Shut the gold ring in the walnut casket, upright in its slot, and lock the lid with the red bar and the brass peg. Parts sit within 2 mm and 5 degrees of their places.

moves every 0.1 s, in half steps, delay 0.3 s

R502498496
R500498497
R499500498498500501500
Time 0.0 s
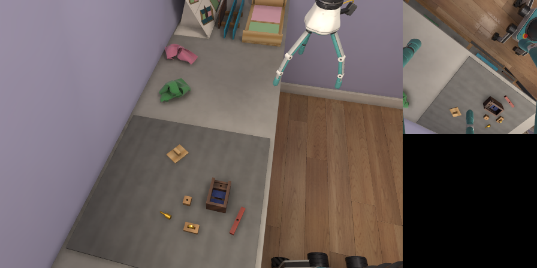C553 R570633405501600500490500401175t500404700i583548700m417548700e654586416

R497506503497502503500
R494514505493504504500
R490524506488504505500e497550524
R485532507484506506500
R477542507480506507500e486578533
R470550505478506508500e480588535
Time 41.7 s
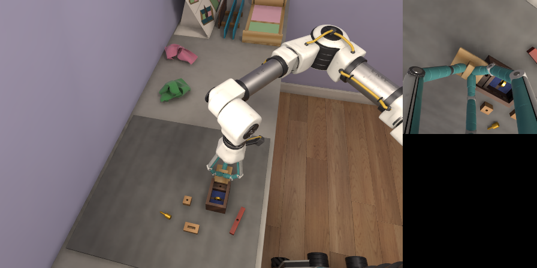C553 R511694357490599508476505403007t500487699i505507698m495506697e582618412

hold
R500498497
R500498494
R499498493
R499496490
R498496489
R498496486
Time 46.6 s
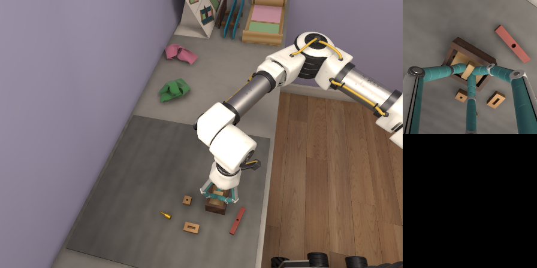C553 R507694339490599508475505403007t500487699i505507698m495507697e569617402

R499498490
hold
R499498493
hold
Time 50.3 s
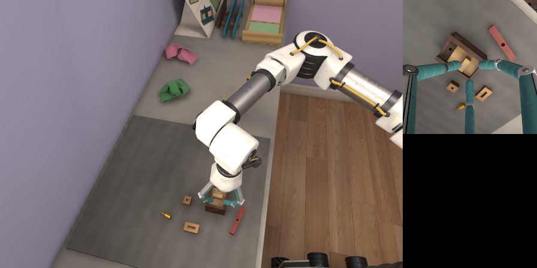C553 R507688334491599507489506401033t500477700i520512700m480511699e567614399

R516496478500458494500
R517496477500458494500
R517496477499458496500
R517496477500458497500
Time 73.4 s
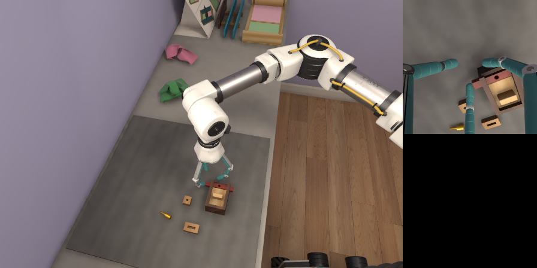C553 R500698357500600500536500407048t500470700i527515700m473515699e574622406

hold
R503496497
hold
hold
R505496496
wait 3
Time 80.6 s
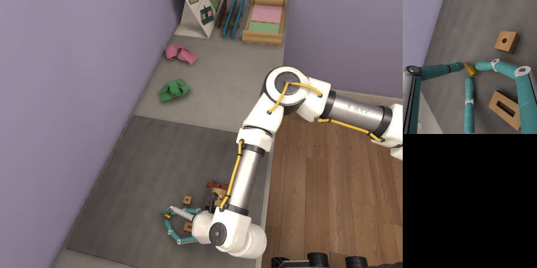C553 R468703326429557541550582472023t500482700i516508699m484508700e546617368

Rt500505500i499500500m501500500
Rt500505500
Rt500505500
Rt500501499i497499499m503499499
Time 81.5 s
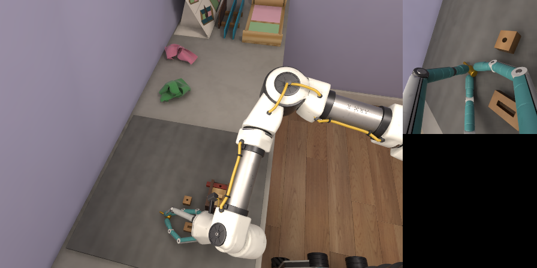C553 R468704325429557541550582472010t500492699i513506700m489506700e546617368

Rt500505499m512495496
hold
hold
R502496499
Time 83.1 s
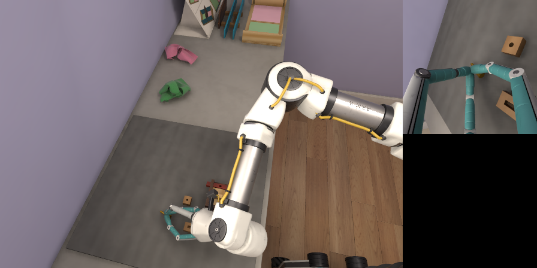C553 R468699326429557541550582472000t500497698i506503698m494504698e547614369

Rt500504499i493497497m507495497
Rt500498500i498499499m502498499
Rt500490501i505504500m494503500
Rt500486501i509506501m490506501
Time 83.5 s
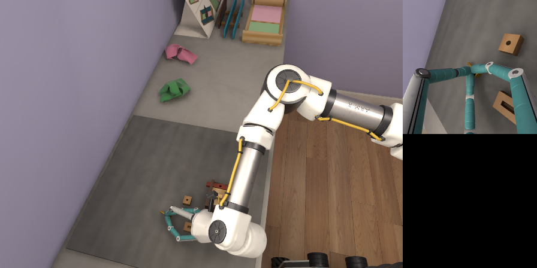C553 R468701326429557541550582472000t500497698i507503698m494504698e546616369

hold
Rt500494501
Ri502501501
R503496497500502500500
R503498497
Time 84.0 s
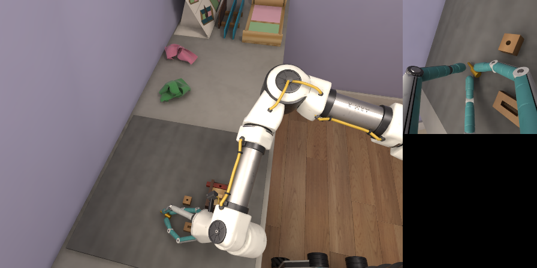C553 R468701326429557541550582472020t500484699i514508699m486508699e546616369

R503500497500504500500
R502504499500504500500
R502506499
R502506499
R503506497
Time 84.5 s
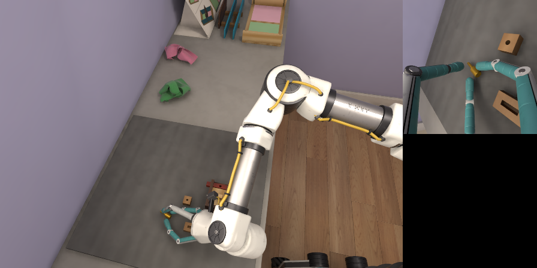C553 R468701326429557541550582471024t500482700i516509700m484509699e546616369

R503506497
R502506499
R502504499
hold
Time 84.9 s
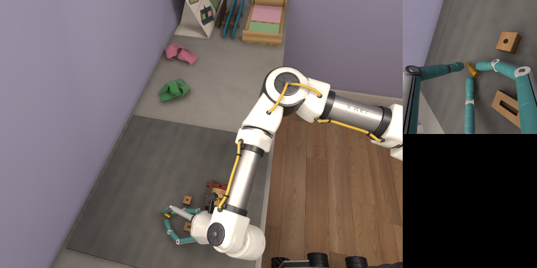C553 R468702326430557542549582470024t500482700i516509700m484509699e546617368

Ri500501500
hold
Rm500501501
Ri500502500m500502501
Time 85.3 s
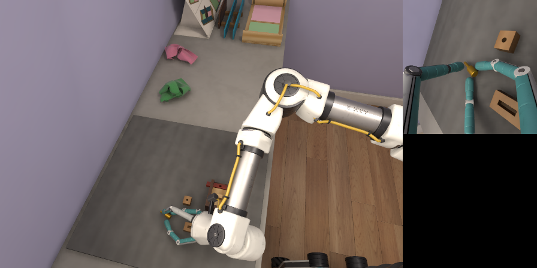C553 R468703326430557542549582470023t500482700i516508699m484508699e545618368

hold
Ri500503500
hold
Rm500503501
hold
Ri500503501
R501500502t500501500m502502500
Rt500505500i496499500m505498500
Ri496498500
R500500500t500505500i496498500
Rt500502499i497499499m504499498
Rt500505498i492497497m509496497
hold
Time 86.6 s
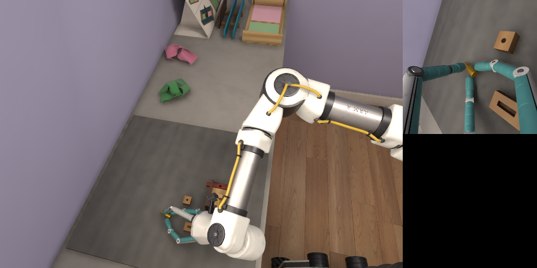C553 R468704326430557542549582470016t500486700i513507699m488506700e546618368

Rt500505498i491496497m509496497
Rt500503499
hold
Rm509497497
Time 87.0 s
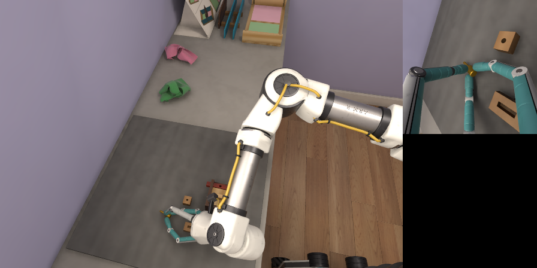C553 R468704326430558542549582470010t500491698i512505699m489504699e545618368

hold
Rt500501500
hold
Ri491498497
hold
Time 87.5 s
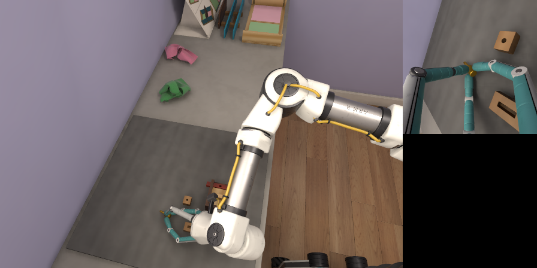C553 R468704326430557542549582470009t500492697i512505699m489504699e545618368

hold
R502496499
R502494499
R502490499
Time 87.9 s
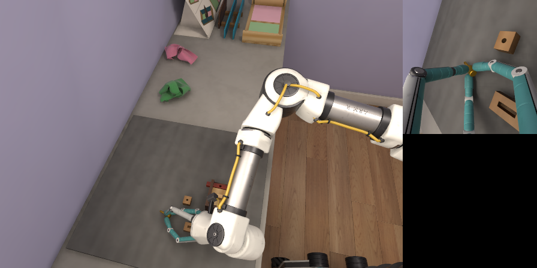C553 R468704326430557542549582470009t500491698i512505699m489504699e545618368

R503486497
R503482497
R503478497
R502474499
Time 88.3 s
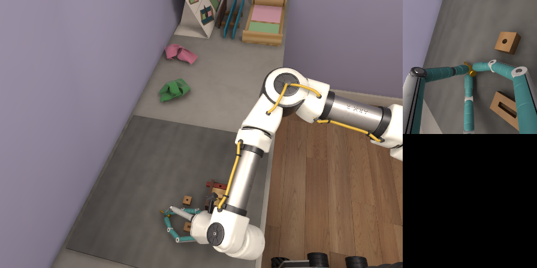C553 R468703326430557542549582470009t500491698i512505699m489504699e546617368

R502472499
R500470497m510498497
R500470497e504482502
R500470497
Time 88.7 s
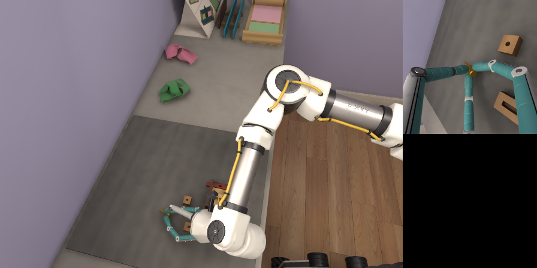C553 R468700326430557542549582470009t500491698i512505699m489504699e546616369

R503474497
R503480497
R502486499
R500490497i490499498
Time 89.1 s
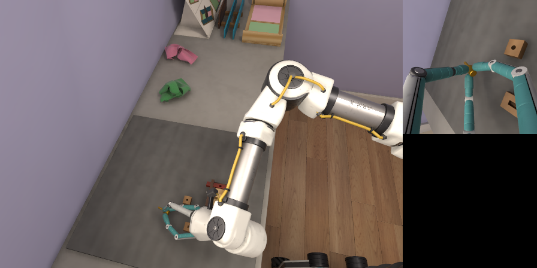C553 R468696326430557542549582471009t500491698i512505699m490504699e547613369

hold
hold
Ri490497497
hold
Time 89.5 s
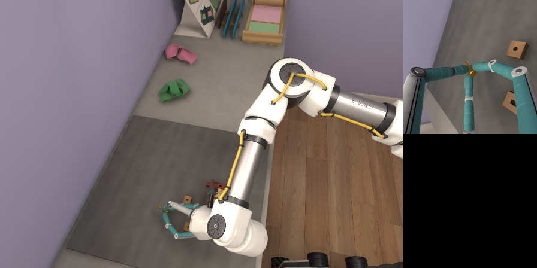C553 R468694326430557542549582470009t500492698i512506699m490504699e547612369

hold
R503496500
R503494500499502498500
R505488503495504497500
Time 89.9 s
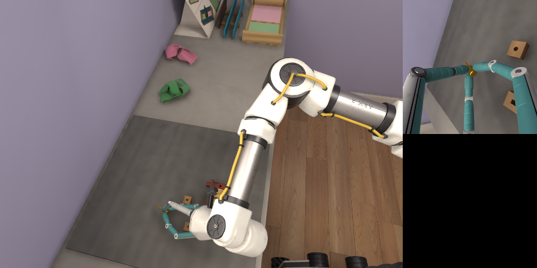C553 R468694326430557542549582470009t500492698i512506699m489504699e547612369

R507484505492506494500m510499497
R508478506486506491500
R511474506484508488500
R514470509478510484500
R517470514476512481500i490497496
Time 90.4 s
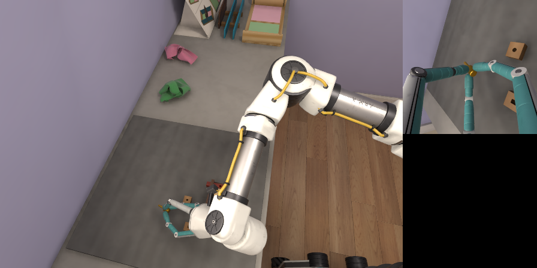C553 R469693327432560542550580467009t500492698i512506699m490504699e548611371

R520470517472514480500
R521470519470514478500
R523472520470514478500i490498497
R524472522470514478500
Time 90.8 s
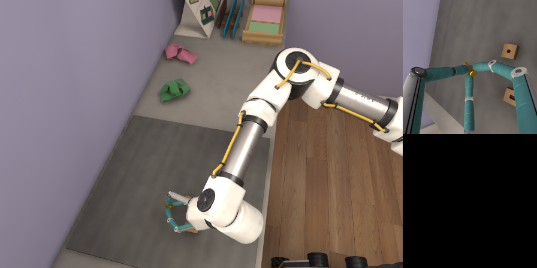C553 R471689328440570538555571456009t500492698i512506699m490505699e551610376

R527474522470516478500
R527476522470516478500
R527476522470516478500
R527478525472514477500
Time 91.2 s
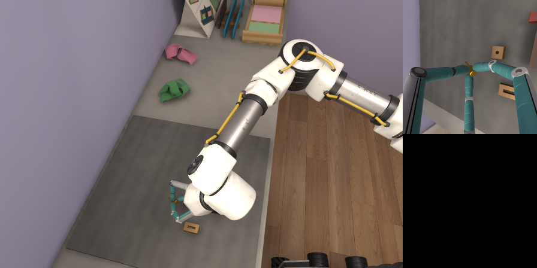C553 R475686332452582530558556441009t500492698i512506699m490505699e555609383

R528478526472514477500
R531480526471514475500
R531482526469516477500
R531484526470516478500
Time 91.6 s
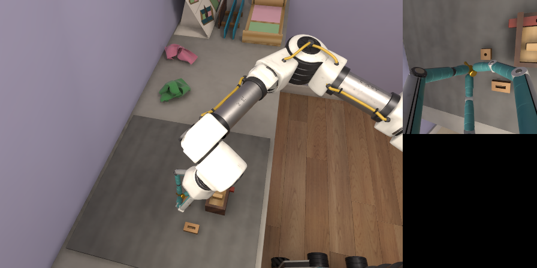C553 R480684335465592520558538428009t500492698i512506699m490505699e559610390

R532486525470516478500
R532488525470514478500
R535490525470514478500
R535494525470514478500e530520532
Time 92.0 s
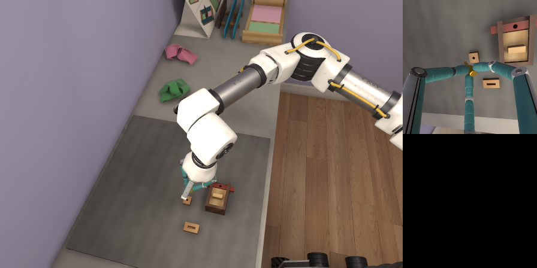C553 R486682339478597507555518419009t500492698i512506699m490505699e564613396

R536494527470516478500
R538498525470516478500
R542500527469516477500
R545502527469514477500
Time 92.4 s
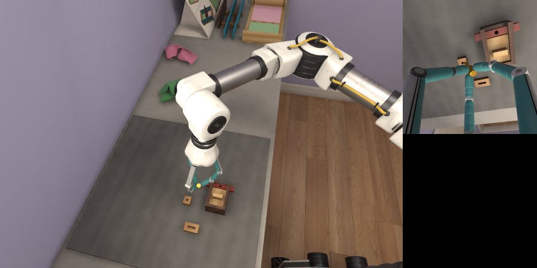C553 R492681342490599492550498413009t500492698i512506699m490505699e569616401

R548504527471514475500
R549504526472514477500t500500501
R544506523472516477500
R538508520472514480500
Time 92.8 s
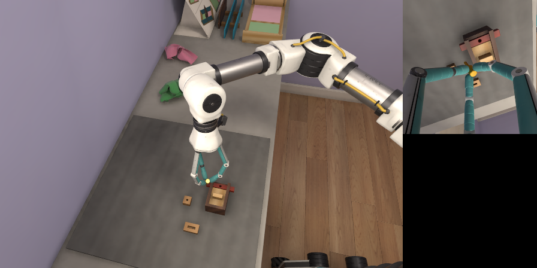C553 R499681346501597476541477412009t500492698i512506699m490504699e574620406

R529512515474514480500m509499497
R519512510478510484500t500498500i493499498m507500498
R511518504485508489500t500497500i494500498m505501498
R506522500492504494500i496500499m504501499
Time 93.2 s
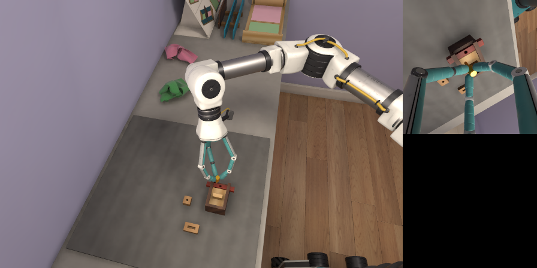C553 R506682348510591460530459414009t500491699i512506699m490504699e580625411

R504524499t500502499i495498498m506498498
R502520499t500504498i492496497m509496497
R503496497t500504498
Rt500503499
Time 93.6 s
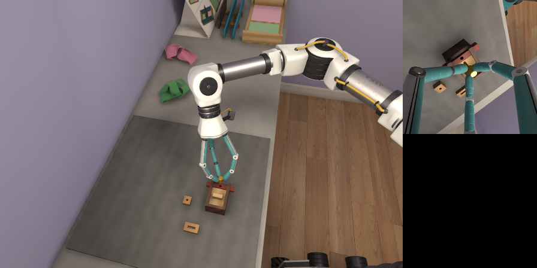C553 R508685349514587453523451416012t500489699i512506699m489505699e582628413

Rt500502500
Ri491498497
hold
hold
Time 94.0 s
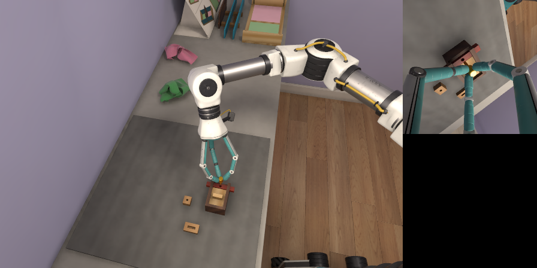C553 R508686349514587453523451416009t500492697i512505699m489504699e582629413

R500498497m509498497
R500502497501500502500
R500504497
R502508496
R502508496501500502500
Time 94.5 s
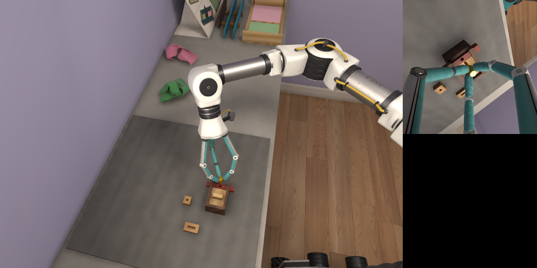C553 R508686349514587453523451416009t500492698i512505699m489504699e582629413

R502508496
R503506497
R503504497
R502502499
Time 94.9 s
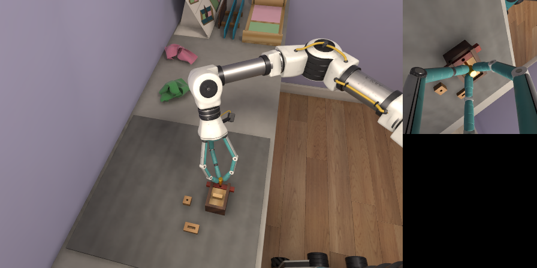C553 R508687349514587453523451416009t500492698i512505699m489504699e582629413

hold
hold
Rm510499497
hold
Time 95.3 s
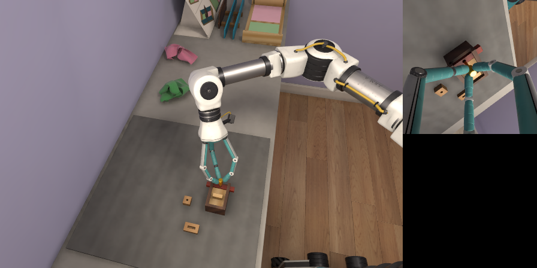C553 R508688349513587453524451416009t500492698i512505699m489504699e582630413

hold
R503498497503500500500
R502498496506500500500
R503498495508500501500
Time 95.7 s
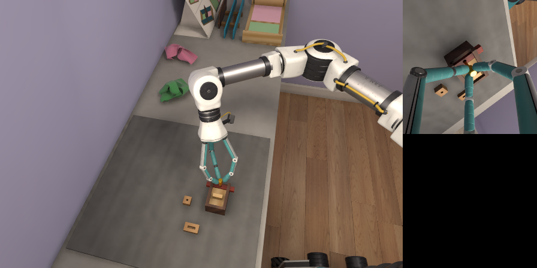C553 R508689349513587453524451416009t500492698i512505699m490504699e582630413

R503500495
R505502496504500499500
R503504497
R502506499
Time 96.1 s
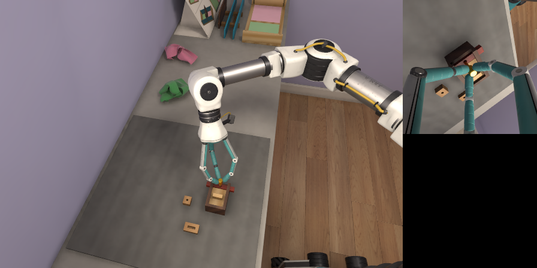C553 R508689349513588455524453415009t500492698i512505699m490504699e582629412

R502506499
R502508499
R503506497
R502506496i490498498
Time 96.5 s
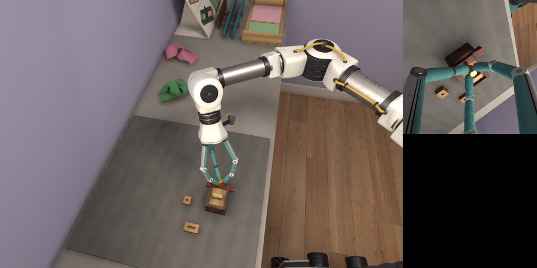C553 R508690349514589457523455414009t500492698i512505699m490504699e582629412

R502504496
R502504496i490498497
R502504499
R502504499
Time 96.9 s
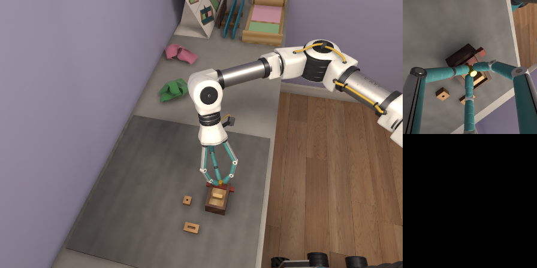C553 R508691349514589457523455414009t500492698i512505699m490504699e582630412

R502504499
R502504499
R503504497
R503504497i490499497
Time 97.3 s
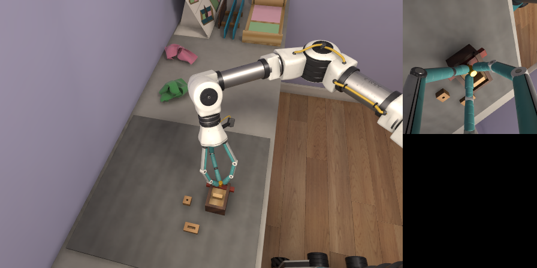C553 R508692349514589457523455414009t500492698i512505699m490504699e582630412

R503504497
hold
R502502499t500501500
hold
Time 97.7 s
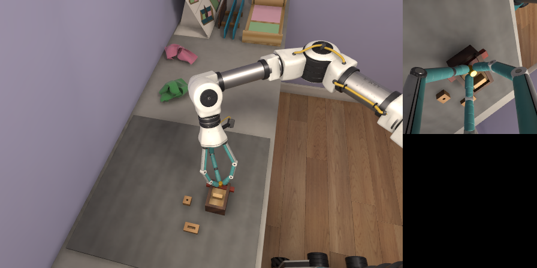C553 R508693349514589457523455414009t500492698i512505699m490504699e582631412

hold
Ri491498497
hold
Rm509499497
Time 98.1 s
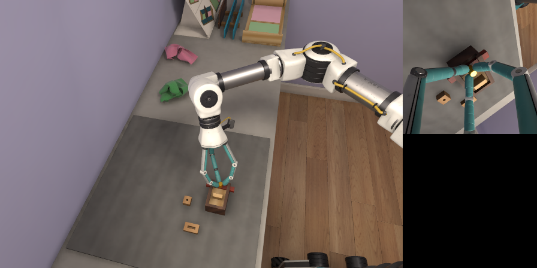C553 R508694349514589457523455414009t500492698i512506699m490504699e582631412

hold
hold
Ri490498497m510498497
R502498496
Rm510499497
R502500496i491498497m509499497
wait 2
Ri490498497m510499497
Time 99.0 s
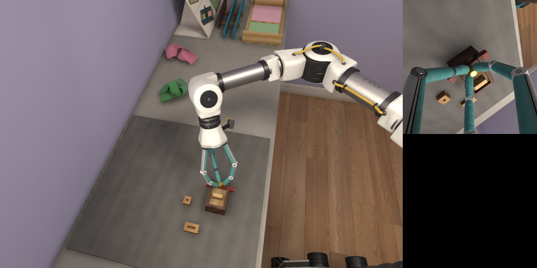C553 R508694349514589457523455414009t500492698i512506699m490505699e582631412

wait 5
Rt500500499i494499498m506499498
Rt500500499i499500500m501500500
Rt500499500i501500500m499500500
Rt500498501i501501500m499501500
Rt500497501i502501500m499501500
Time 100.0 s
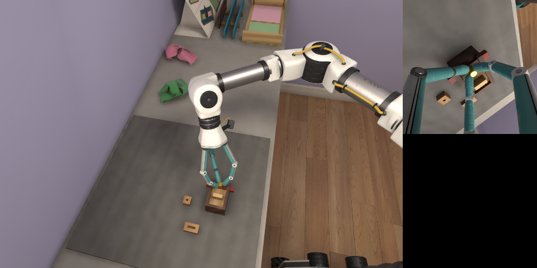C553 R508694349514589457523455414009t500492698i512506699m489505699e582631412

Rt500497500i502502500m498502500
Rt500493500i504503500m495504500
Rt500493501
R502498499t500494501i502502500
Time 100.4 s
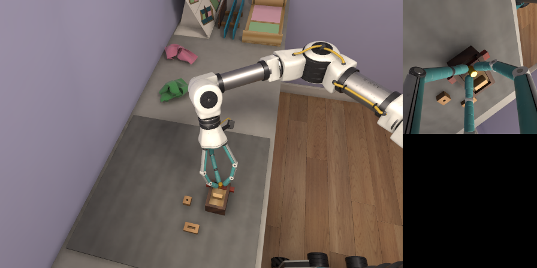C553 R508695349514589457523455414013t500489698i514507699m488505699e582631412

Rt500497501
R502496499m500501500
R502490499t500499500
R503480497t500499500
R502464499
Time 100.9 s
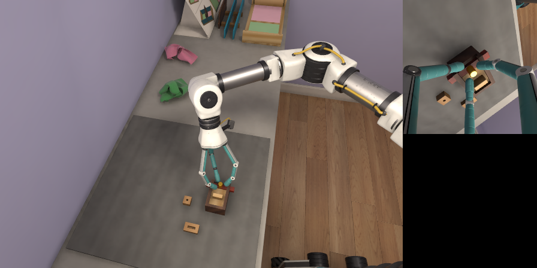C553 R508695349514589457523455414026t500481699i517510699m483509699e582631412

R503452497501500502500
R503440497508500503500
R505434496515500505500
R503432497521500506500
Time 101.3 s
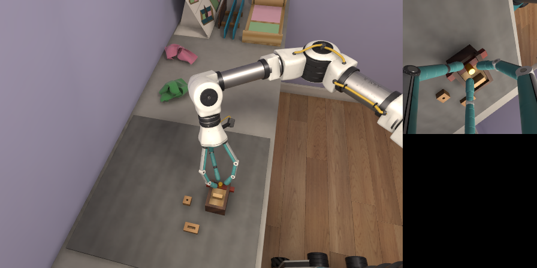C553 R508692349514589457523455414026t500480699i517510699m483510699e582630412

R503432497522500507500t500495500i504503500m496502500
R506432500522500507500t500490500i509505500m491505500
R505432503522500507500t500485500i513508500m487508500
R507432505522500504500t500483500i515509500m485509500
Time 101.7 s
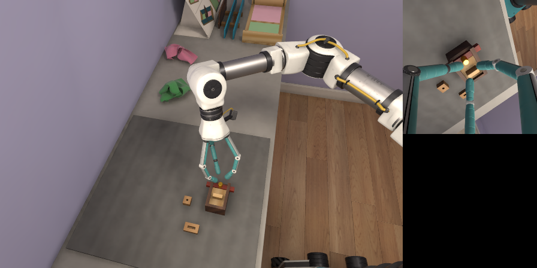C553 R508682349511592464524462411027t500480699i517510699m483510699e581626412

R507432508522500504500t500483500i515509500m485509500e494454490
R508436509522500504500t500484500i514508500m485508500
R508440509521498506500
R508454506515498505500i505503500
